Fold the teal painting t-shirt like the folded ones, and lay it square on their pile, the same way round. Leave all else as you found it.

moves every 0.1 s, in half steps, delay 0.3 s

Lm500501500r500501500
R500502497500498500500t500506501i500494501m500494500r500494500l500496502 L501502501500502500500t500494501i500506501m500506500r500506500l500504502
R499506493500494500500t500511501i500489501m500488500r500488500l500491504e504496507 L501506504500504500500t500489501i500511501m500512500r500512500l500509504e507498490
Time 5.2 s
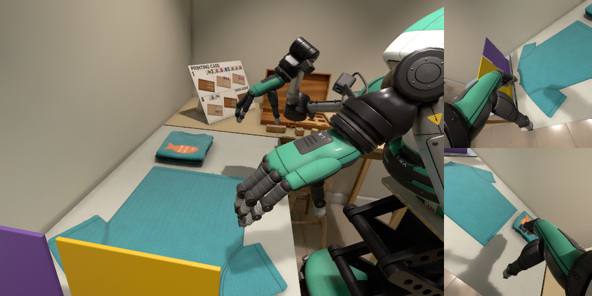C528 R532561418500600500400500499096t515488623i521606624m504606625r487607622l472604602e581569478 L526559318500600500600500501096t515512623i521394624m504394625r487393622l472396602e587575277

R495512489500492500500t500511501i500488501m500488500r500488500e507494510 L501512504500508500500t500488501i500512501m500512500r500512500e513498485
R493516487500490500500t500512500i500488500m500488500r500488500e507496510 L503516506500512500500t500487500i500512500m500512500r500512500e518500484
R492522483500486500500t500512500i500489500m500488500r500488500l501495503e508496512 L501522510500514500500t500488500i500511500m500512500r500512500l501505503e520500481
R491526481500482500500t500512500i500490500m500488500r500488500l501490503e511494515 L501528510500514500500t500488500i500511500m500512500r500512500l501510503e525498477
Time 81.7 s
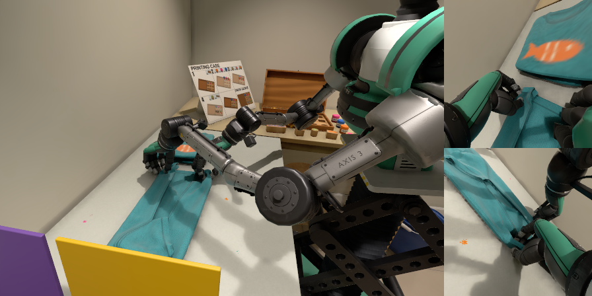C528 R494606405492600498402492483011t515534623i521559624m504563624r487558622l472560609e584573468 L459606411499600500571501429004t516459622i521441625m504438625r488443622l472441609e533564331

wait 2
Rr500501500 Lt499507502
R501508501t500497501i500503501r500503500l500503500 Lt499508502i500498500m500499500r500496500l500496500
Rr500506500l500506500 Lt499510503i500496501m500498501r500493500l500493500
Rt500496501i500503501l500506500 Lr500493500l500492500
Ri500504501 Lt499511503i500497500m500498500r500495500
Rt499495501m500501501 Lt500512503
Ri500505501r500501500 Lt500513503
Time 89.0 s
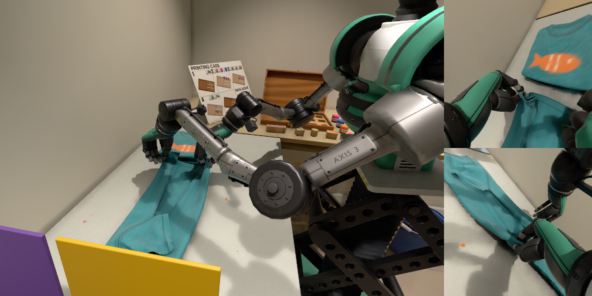C528 R495596405495600499402495482000t515544622i517558625m504555624r487551622l472553609e580572468 L459595412501600500570499429000t515448619i528447625m504449623r488451622l473449609e530561332

R501462504501494499500 L503462503
R500458506500492497500 L503460503500502500500
R501458504500492497500 L504460504500504500500
R501460504500492497500 L503458506500504500500
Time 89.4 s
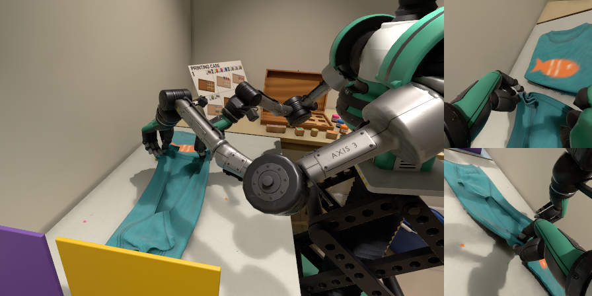C528 R495589406495600499403495478000t515544622i517558625m504554624r487551622l472553609e577570469 L459589412500600500569500428000t515448619i528447625m504449623r488451622l473449609e527558330

R501458504500492497500 L501458504500504500500
R501458504500492497500 L500460503500504500500
R501462504500492497500 L500462503500504500500
R501466504500494497500 L501464504
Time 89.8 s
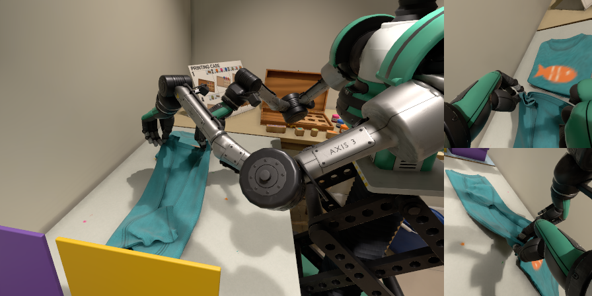C528 R495580407497600499404497472000t515544622i517558625m504554624r487551622l472553609e574567470 L460580413500600500567500426000t515448619i528447625m504449623r488451622l473449609e525555330

R500466503501494499500 L501466504499504499500
R501470501501494499500 L501472504
R501476501500494497500i502479491 L500476503500502500500
R501482501 L500480503
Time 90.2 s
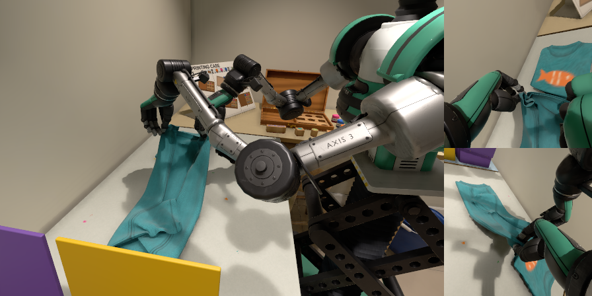C528 R496572408499600499406499467000t515544622i517558625m504554624r487551622l472553609e570564471 L460572414499600500566500425000t515448619i528447625m504449623r488451622l473449609e523552332

R500488503500498500500 L501488501500502500500
Rt502528485i493481492m501493497
Ri492482492
Ri495480491l500499500
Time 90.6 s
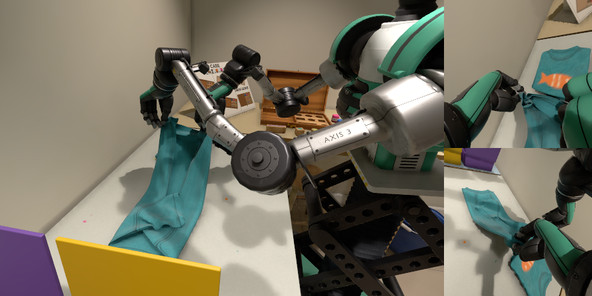C528 R496566409500600500407500463000t518545622i526557625m504554624r487551622l472553609e567562471 L460566415500600500564500423000t515448619i528447625m504449623r488451622l473449609e521549333

Rt503527485i500477490r500499500
hold
Ri502476490
hold
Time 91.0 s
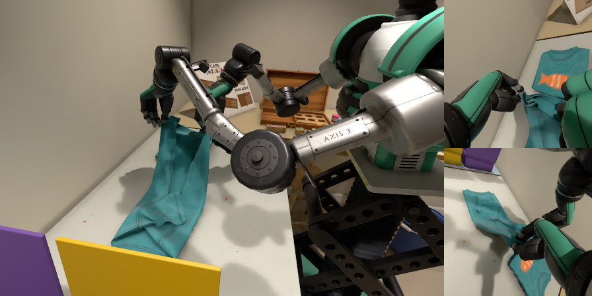C528 R496566409500600500407500463000t517547622i520560626m504554624r487551622l472553609e567562471 L460566415500600500564500423000t515448619i528447625m504449623r488451622l473449609e521549333

hold
hold
hold
hold
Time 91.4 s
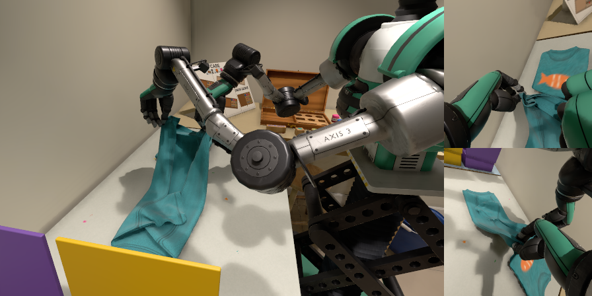C528 R496566409500600500407500463000t518547622i520560626m505554624r487550622l472552609e567562471 L460566415500600500564500423000t515448619i528447625m504449623r488451622l473449609e521549333

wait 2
R499496490500498500500 L497496491
R499494482 L495492483
R497492476500496500500 L494490476
R495492472500494500500 L494490470500502500500
R494492467500494500500 L494490467
R496492463500494500500 L493492466500502500500
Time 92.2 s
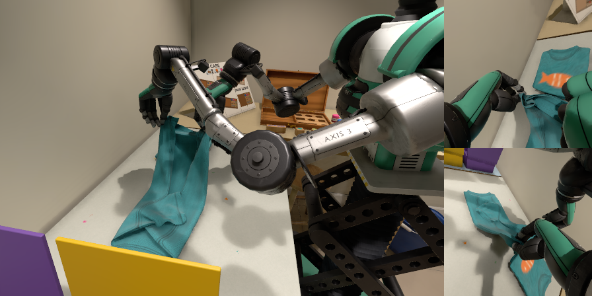C528 R496565407500600500408500462000t518547622i520560626m505554624r487550622l472552609e566562470 L459565413500600499564500423000t515448619i528447625m504449623r488451622l473449609e521549332

R496494460500494500500 L491494462500504500500
R494496459500492500500 L490496457
R492498456499492501500 L492498456501502499500
R492500453499492501500e479490478 L490500452501504499500
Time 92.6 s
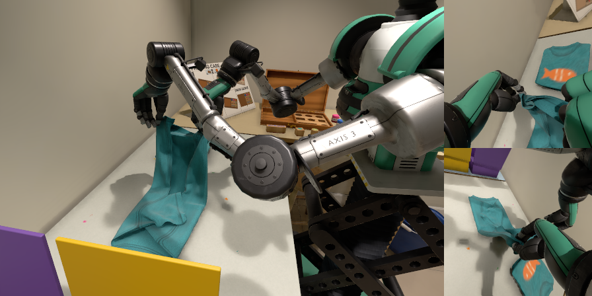C528 R494564400501600500409501458000t518547622i520560626m505554624r487550622l472552609e562561465 L458563406500600500562500422000t515448619i528447625m504449623r488451622l473449609e521549328

R492500450500492500500e476480484 L489500450500504500500
R492500450500492500500e474474486 L489498450
R490500449499492501500e475480479 L489498450500504500500
R490504449499492501500 L490500449
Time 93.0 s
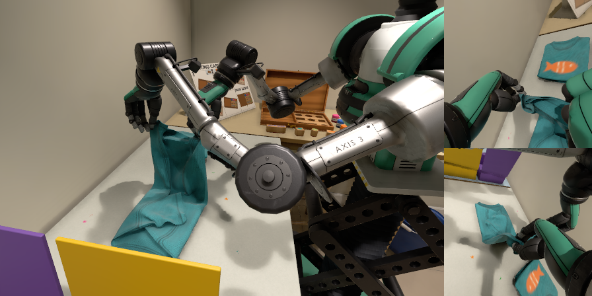C528 R493563390500600500412500453000t518547622i520560626m505554624r487550622l472552609e557559460 L456563396500600500560500420000t515448619i528447625m504449623r488451622l473449609e522550321

R492508447500492500500 L492508447500504500500
R492514447500494500500 L492518445
R490522446499494501500 L493526446499502499500
R492528445499494501500 L492530447499504499500
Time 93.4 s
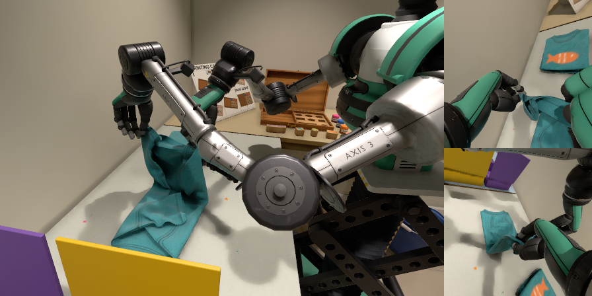C528 R490564379500600500415500447000t518547622i520560626m505554624r487550622l472552609e552555455 L453563385500600500558500419000t515448619i528447625m504449623r488451622l473449609e523550315

R493530446500494500500 L490532452
R492530447500494500500 L490532452
R492532450499494501500e489484480 L492532453500502500500
R493534454499496501500e482472492 L492534456
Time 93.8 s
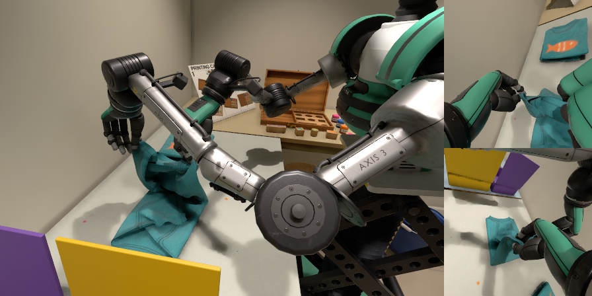C528 R488569367501600500418500443000t519547622i520560626m505554624r487550622l472552609e549555447 L451568374500600500556500417000t515448619i528447625m504449623r488451622l473449609e526551308

R493536460499496501500e479468495 L493534460
R493538460499496501500e480470491 L491538459
R491536462499496501500e484472485 L491536462
R493534463e488478478 L493534463500502500500
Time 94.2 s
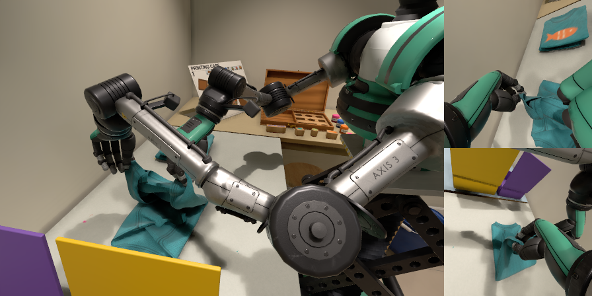C528 R486576356501600500420501440000t519547622i520560626m505554624r487550622l472552609e547551441 L449575364500600500555500417000t515448619i528447625m504449623r488451622l473449609e529552303

R494534464500498500500e489480477 L494534464
R494532467e491480476 L495532469
R495530472499498501500e492482477 L495532472500502500500
R495526472e494482476 L494528473
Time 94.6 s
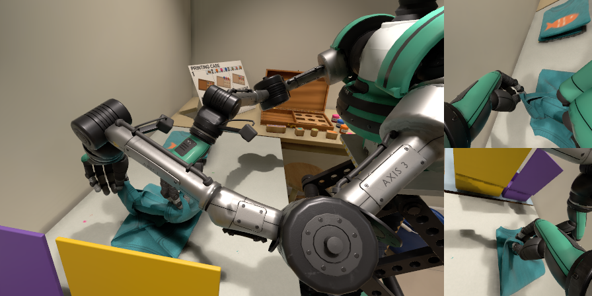C528 R484584348500600500422500438000t519547622i520560626m505554624r487550622l472552609e543545438 L447584355500600500555500416000t515448619i528447625m504449623r488451622l473449609e532554300

R495526474e494482476 L495526477
R497524476e494484476 L496524479
R498522480500498500500e498492477 L498522483499502501500
R499518484 L498518486
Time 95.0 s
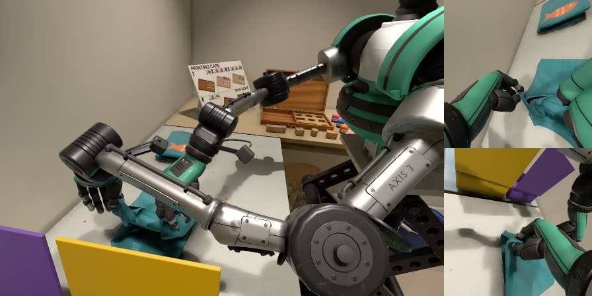C528 R483591341500600500423500437000t519547622i520560626m505554624r487550622l472552609e541541432 L446591348500600500554500416000t515448619i528447625m504449623r488451622l473449609e534555298

R500508492 L499508493
L500502497
R500500500
hold
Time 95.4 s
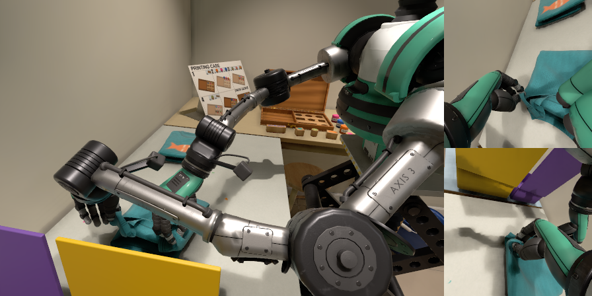C528 R482596336500600500423500436000t519547622i520560626m505554624r487550622l472552609e541539427 L445596345500600500553500415000t515448619i528447625m504449623r488451622l473449609e534556298

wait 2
R503498503 L501498504
R503498506 L503498509
R504496510 L504496510
R504494513 L505496511
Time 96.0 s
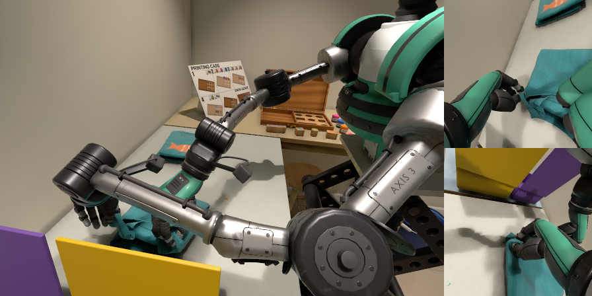C528 R482597336500600500423500436000t519547622i520560626m505554624r487550622l472552609e541539426 L445596344500600500553500415000t515448619i528447625m504449623r488451622l473449609e534556298

R505494514499500499500 L507494513
R507494513 L508494514
R505496514 L507494513
R504494513 L505494514503500500500
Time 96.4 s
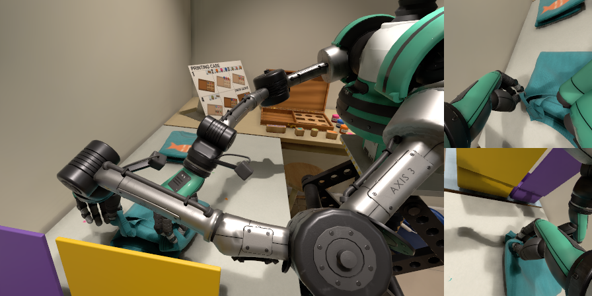C528 R483596338500600500423500436000t519547622i520560626m505554624r487550622l472552609e541540429 L446595346500600500553500415000t515448619i528447625m504449623r488451622l473449609e535556298

R505496511 L504496513
R503498509 L503498509
R501498504
hold
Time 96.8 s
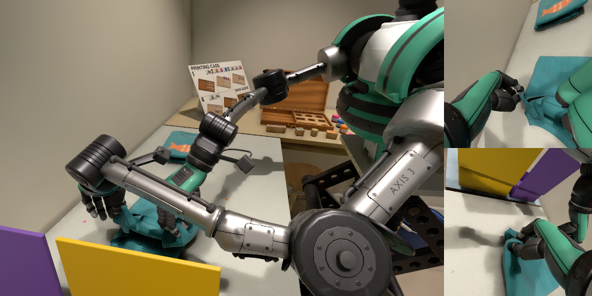C528 R484595341500600500423500436000t519547622i520560626m505554624r487550622l472552609e541540433 L447594349500600500553500415000t515448619i528447625m504449623r488451622l473449609e535556298

hold
hold
hold
hold
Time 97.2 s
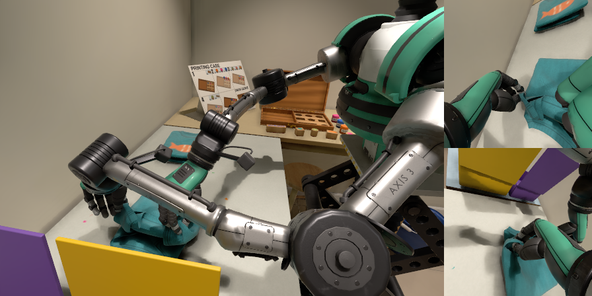C528 R484595342501600500423500436000t519547622i520560626m505554624r487550622l472552609e541540434 L447594350500600501553501415000t515448619i528447625m504449623r488451622l473449609e535557298

hold
R504492504 L503490506
R505484509 L504482510
R505476514 L507472516
R506472519 L509464522499500499500
R508466526 L509456527
R510462529 L512454533
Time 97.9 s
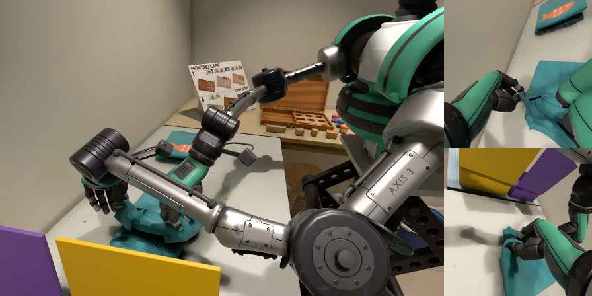C528 R485592343500600500423500436000t519547622i520560626m505554624r487550622l472552609e540540436 L448592352500600501553501415000t515448619i528447625m504449623r488451622l473449609e535556298

R513460532501500501500e497480538 L516452537
R514458536 L518450540
R516456540 L518448546
R517456542 L520450550
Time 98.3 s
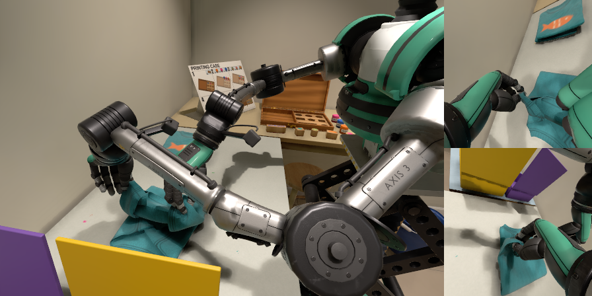C528 R487585349500600500423500436000t519547622i520560626m505554624r487550622l472552609e540538442 L450582358500600500553500415000t515448619i528447625m504449623r488451622l473449609e533555299

R515454546 L519448553
R515460549 L521450554
R517466547 L521460554
R518474546 L519470556
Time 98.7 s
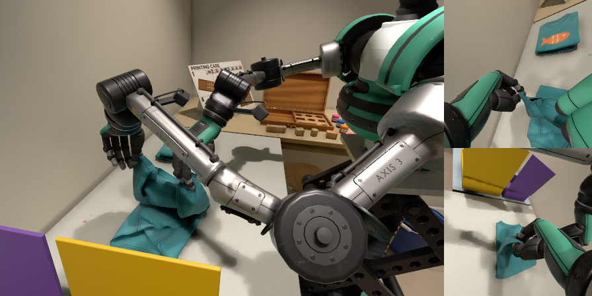C528 R490575358499600500423499436000t519547622i520560626m505554624r487550622l472552609e540534452 L454571368500600500553500415000t515448619i528448625m504449623r488451622l473449609e530553302

R516482543 L517480550
R514490539e513492540 L518488546
R513500534 L516500540
R512508530 L514508533
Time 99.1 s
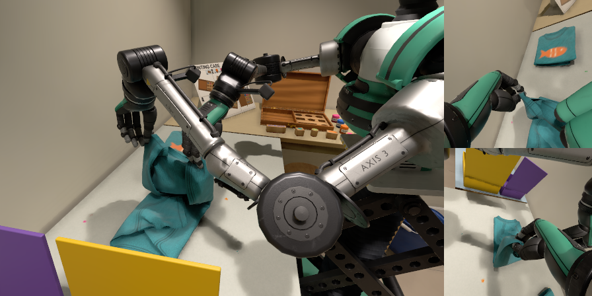C528 R494569368499600500423499436000t519547622i520560626m505554624r487550622l472552609e542532462 L459563380500600500553500415000t515448619i528448625m504449623r488451622l473449609e526551308

R510518526 L512516527
R508522523 L509520522
R508522517 L507520516
R507518510 L502516511
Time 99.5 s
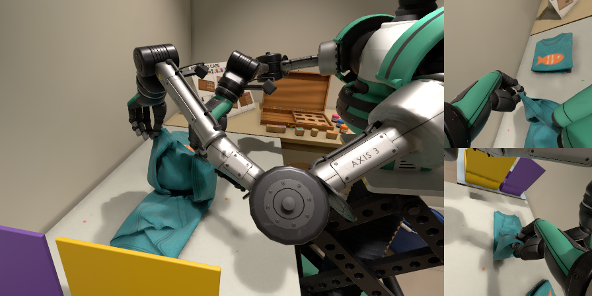C528 R497569375499600500423499436000t519547622i520560626m505554624r487550622l472552609e545531470 L462564388500600500553500415000t515448619i528448625m504449623r488451622l473449609e525552313

R504508504 L503510506
R501500501
hold
hold
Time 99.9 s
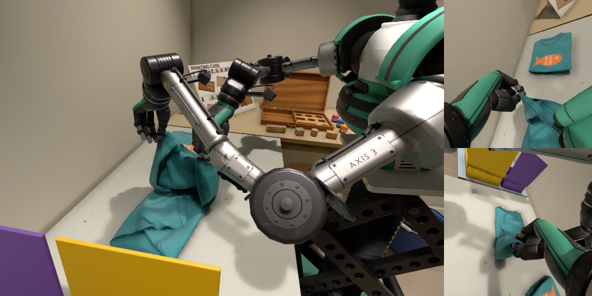C528 R498574379500600500423500436000t519547622i520560626m505554624r487550622l472552609e548534473 L463568391500600500553500415000t515448619i528448625m504449623r488451622l473449609e526554314

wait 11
R500494494 L497492494
R500486486 L495484486499500501500
R498478477 L492478477
R497478470499500499500 L494480470
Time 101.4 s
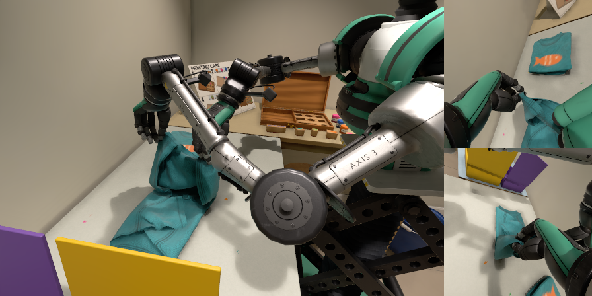C528 R498574379500600500423500436000t519547622i520560626m505554624r487550622l472552609e548534473 L463568391500600500553500415000t515448619i528448625m504449623r488451622l473449609e526554314

R496486460 L493486460
R494496453 L490494452
R493508446 L489510442
R491520443e483502450 L489526436
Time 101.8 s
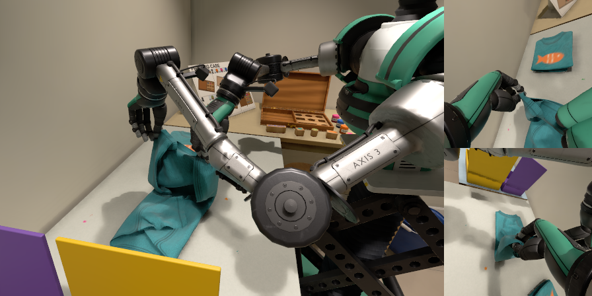C528 R498569373500600500423500436000t519547622i520560626m505554624r487550622l472552609e546532470 L462564386500600500553500415000t515448619i528448625m504449623r488451622l473449609e526553312

R489528444e486504450 L487534436
R488530449 L486536442
R490534454 L488538449
R493532460 L487536457
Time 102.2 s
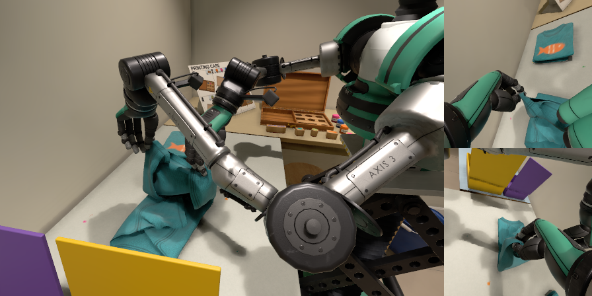C528 R495572362501600500423500436000t519547622i520560626m505554624r487550622l472552609e542533459 L459567373500600500553500415000t515448619i528448625m504449623r488451622l473449609e529553305

R491530467 L487534463
R490526474 L488530470
R492522480 L488524478
R495518486 L492520486
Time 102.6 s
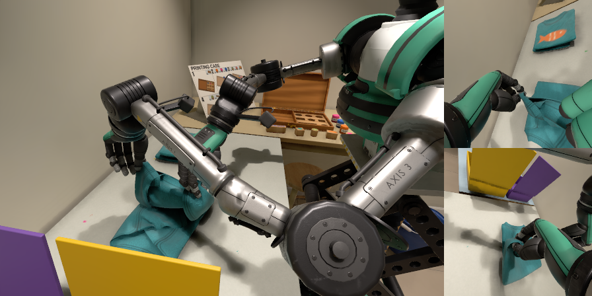C528 R493579352501600500423500436000t519547622i520560626m505554624r487550622l472552609e540535449 L456576362500600500553500415000t515448619i528448625m504449623r488451622l473449609e533554299

hold
hold
L501500501
R500500500 L500500500
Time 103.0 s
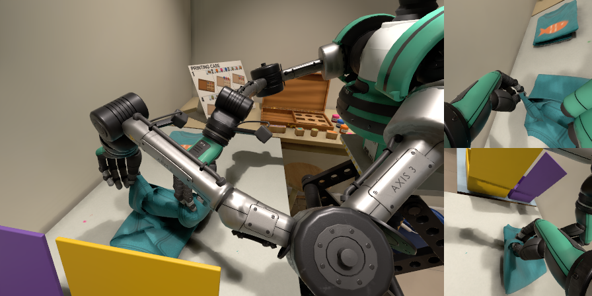C528 R492584348501600500423500436000t519547622i520560626m505554624r487550622l472552609e540537444 L454581358500600500553500415000t515448619i528448625m504449623r488451622l473449609e534555297

hold
hold
hold
hold
hold
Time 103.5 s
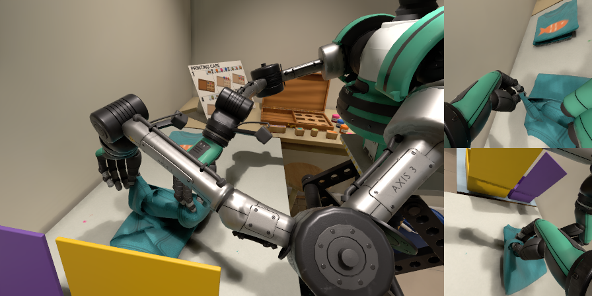C528 R491584348500600500423500436000t519547622i520560626m505554624r487550622l472552609e540537444 L454581358500600500553500415000t515448619i528448625m504449623r488451622l473449609e534555297

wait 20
R499506496 L497508494
R496514490 L495516489
R493522484 L488526481
R491528481 L482534478
R489532483 L481540477
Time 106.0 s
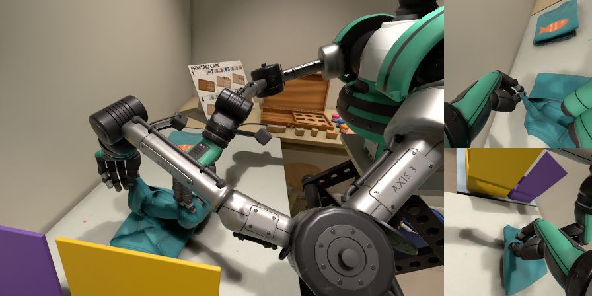C528 R491585347500600500423500436000t519547622i520560626m505554624r487550622l472552609e540537443 L453582357500600499553500415000t515447619i528448625m504449623r488451622l473449609e535555297

R486532485501500501500 L482542475
R485532490 L484540480
R486532491 L485538487
R489526494e500502489 L488530493
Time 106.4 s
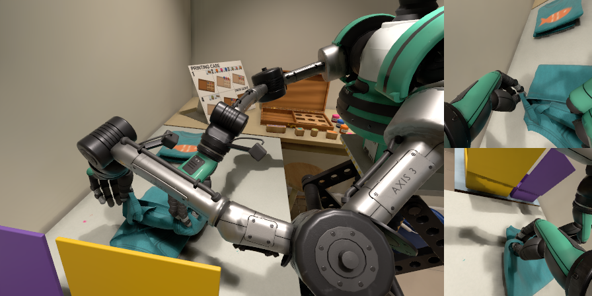C528 R489591343500600500423500436000t519547622i520560626m505554624r487550622l472552609e541540439 L450590352500600500553500415000t515447619i528448625m504449623r488451622l473449609e535556298

R492516497 L492520497
R494508500 L496508498
hold
hold
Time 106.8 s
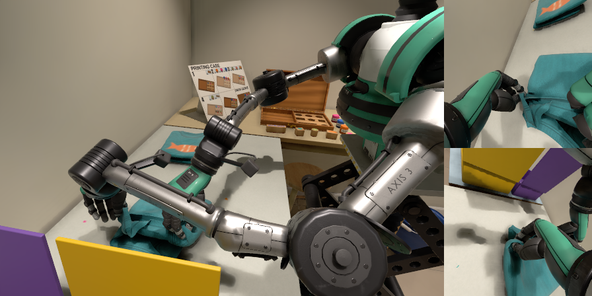C528 R486598342500600500423500436000t519547622i520560626m505554624r487550622l472552609e541541434 L447597350500600500553500415000t515447619i528448625m504449623r488451622l473449609e535557299

hold
hold
L500500500
R497498497t501524486i499478491m500494497r500501500l500501500 Lt504483490i492514494m500505498r500499500l499499500
R490498493t499508495i500489495m500502499r500508500l499506500 Lt502498498i493505497m500497500r499492501l499494501
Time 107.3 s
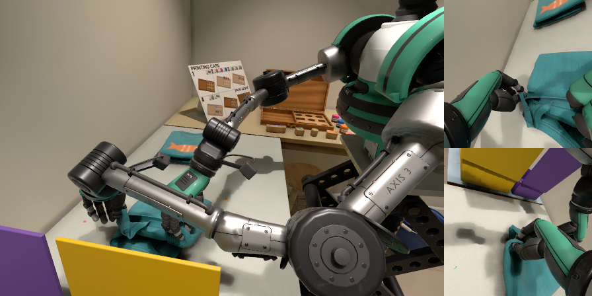C528 R485599342500600500423500436000t519547622i520560626m505554624r487550622l472552609e541541434 L446598350500600500553500415000t515447619i528448625m504449623r488451622l473449609e535557300

R488498490499498501500t497488501i502502498m500511501r500517501l500513500 Lt501519504i495492500m500488501r500483501l499487501
R493496493t497479502i503508499m500514501r501513500l500515500 L500496500t503527505i498486500r500487500l500484500
R499490499500500500500t497478503i501509500m500513502r501508499l501511500 L500490500t503531506i498487500m500488502r501492499l501490499
R500478503t499487502m500506501r500505499l501506500 L500478500t501517502m500492501r500495499l501493499
R503466506t500496500i500502500l500503500 L501468499t500504500i500498500r500496500l500496500
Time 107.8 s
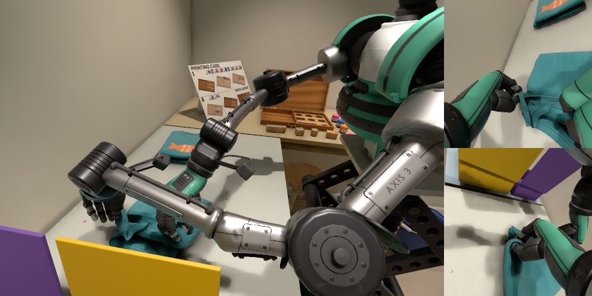C528 R484598340500600500424500436000t518544621i520560625m504557624r487558622l472559609e541541432 L446598350500600500553500415000t513449619i523443625m503446622r487442622l472443610e535557300

R505456509500498500500 L502456496500504500500l500497500
R508452514500494500500t500501500i500499500 L506450495501510499500i500501500
R508452523500492500500e490474534 L507452493501514499500
R506464524500494500500e490472531 L507462493500510500500
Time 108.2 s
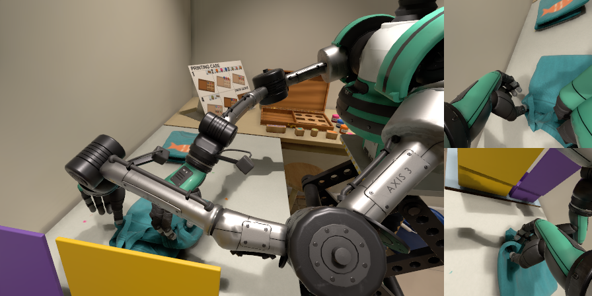C528 R484594341500600500424500436030t515524624i521569625m504569626r488568621l473570609e540539433 L446594349500600500553500415030t515477624i521431625m504433625r487432622l472430609e534556299

R502480511m500499500 L504480496
R501496501500498497500 L503496500500502500500
L500500500
R500500500500500500500
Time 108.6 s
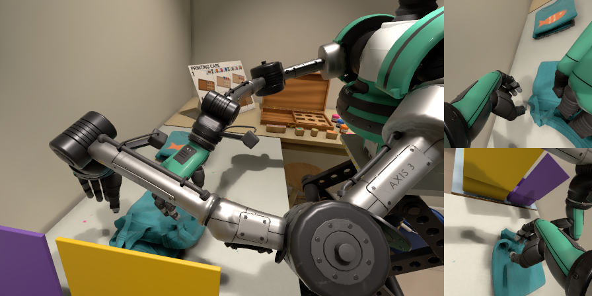C528 R485584345499600500426499432028t515525624i521568625m504569626r487569621l472571609e539534439 L447584348500600500546500411029t515475624i521432625m504432625r487432622l472429609e532553297

hold
hold
hold
R502500514500498500500t500498500i500502500m500503500r500502500l500502500 L503498500500502500500t500503500i500497500m500496500r500496500l500496500
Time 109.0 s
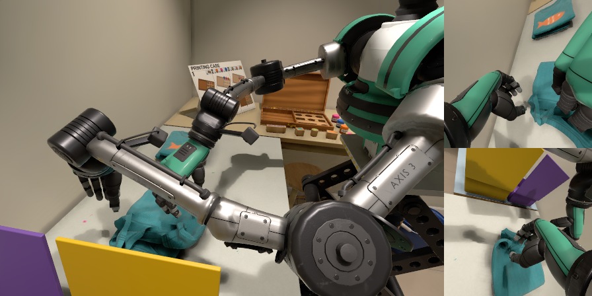C528 R485584345500600500427500432028t515525624i521568625m504568626r487569621l472571609e538534439 L448584348500600500545500411029t515475624i521432625m504432625r487432622l472429609e532553297

R506498530500496500500t500496500i500504500m500504500r500504500l500504500 L507498499500504500500i500496500
R510496540500494500500 L510496499500508500500
R510496546501492499500 L513496499500510500500
R508498550501490499500 L519498496500510500500
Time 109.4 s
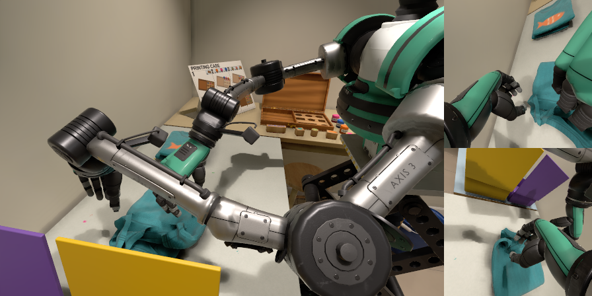C528 R485584346500600500427500431029t515525624i521569625m504569626r487570621l472571609e539534441 L448584348500600500545500411030t515476624i521431625m504431625r487431622l472428609e532553297

R508500553500488500500 L524500497500512500500
R511500553500488500500 L528500498500514500500
R510500554501486499500e512492551 L534498498501516499500e512498481
R500502558501484499500 L545498499500520497500
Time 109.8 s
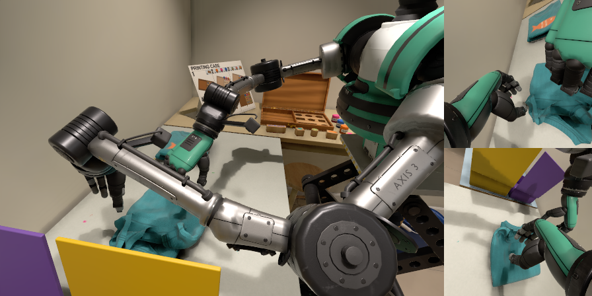C528 R487583356500600500431500427035t515521624i521572625m504572626r487573621l472575609e540535451 L451583347500600500539500408035t515478624i521428625m504428625r487428622l472425609e533553296

R485502560500482500500 L555500498499522499500
R470506564499478501500 L568506499500524500500
R457506565498478504500 L578508501500526500500
R447508555498480504500 L578510507501526499500
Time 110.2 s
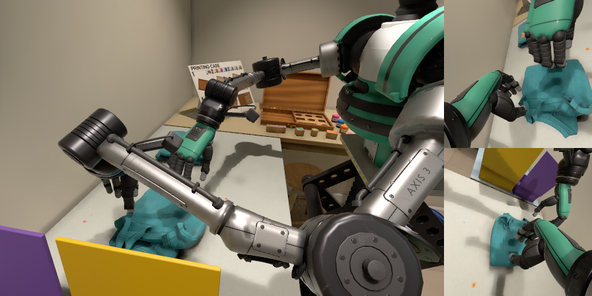C528 R488584368499600500440500420036t515521624i521572625m504572626r487573621l472575609e543534462 L458583347500600500527500404035t515478624i521428625m504428625r487428622l472425609e537553292

R445510541498480504500 L570510514501526499500
R448512524497482506500 L561512527499524499500
R453514511497486506500 L555514541499522499500
R456514506498488504500 L552516555499520499500
